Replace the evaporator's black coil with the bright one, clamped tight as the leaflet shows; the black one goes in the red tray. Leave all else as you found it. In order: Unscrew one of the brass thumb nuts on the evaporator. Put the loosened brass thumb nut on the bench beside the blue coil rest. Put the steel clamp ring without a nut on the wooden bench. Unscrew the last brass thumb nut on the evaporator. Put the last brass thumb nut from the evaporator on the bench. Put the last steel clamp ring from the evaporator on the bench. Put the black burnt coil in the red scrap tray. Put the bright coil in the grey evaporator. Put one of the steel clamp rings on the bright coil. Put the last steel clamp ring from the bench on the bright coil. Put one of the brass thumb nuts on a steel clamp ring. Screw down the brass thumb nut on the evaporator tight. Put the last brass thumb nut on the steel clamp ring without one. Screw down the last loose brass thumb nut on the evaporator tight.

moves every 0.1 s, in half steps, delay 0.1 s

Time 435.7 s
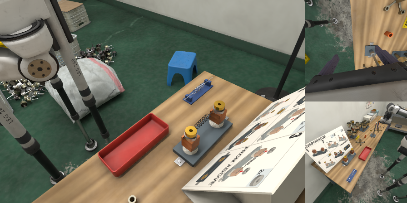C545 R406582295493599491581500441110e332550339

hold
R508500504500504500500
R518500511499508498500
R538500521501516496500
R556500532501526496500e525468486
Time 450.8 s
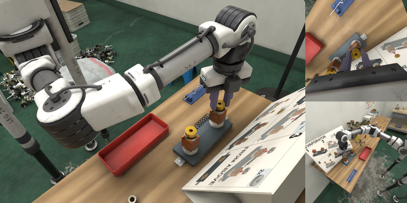C545 R535610351499600500590501544028e456568313

R502500499499386498500
R502500499499386498500e499510498
R500500500501388497500
R500500500499388498500e499508498
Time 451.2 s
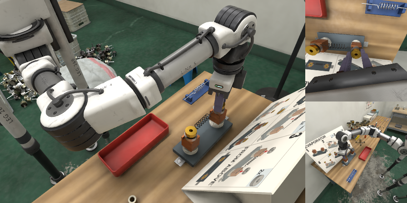C545 R535610351500600500540501592028e456569313

R500500500500396500515
R500500500500432500512
R499500498500482500500e497498499
R499500498500542500500
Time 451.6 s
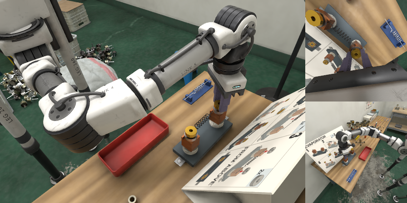C545 R535610351500600500482500598035e457571313

R500500500500586500500e496488499
R501500502500608500500
R500498500500612500500
R500498500502612499500e497494499
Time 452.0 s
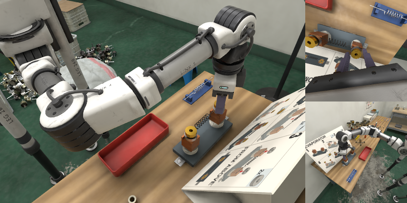C545 R535609351500600499549500587039e456570313

R500500500503612501500
R500500500501612502500e498488501
R500500500501612502500
R500500500500612500500e496486499
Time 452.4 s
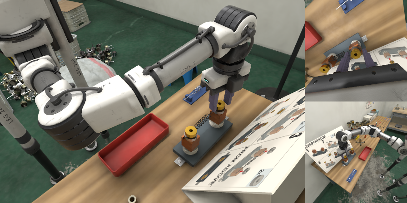C545 R535610351500600500594500535039e456568313

R500500500500612500500
R500500500501612502500e496484501
R501500502503612501500
R500500500500612500500e496488499
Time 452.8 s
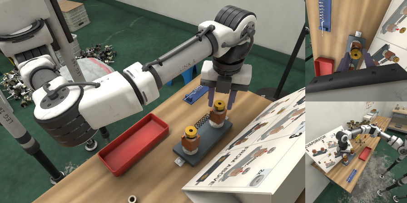C545 R535610351500600500590500457039e455566313

R498500501500612500500e498486501
R500500500501612502500
R500500500503612501500e496484501
R500500500502612499500
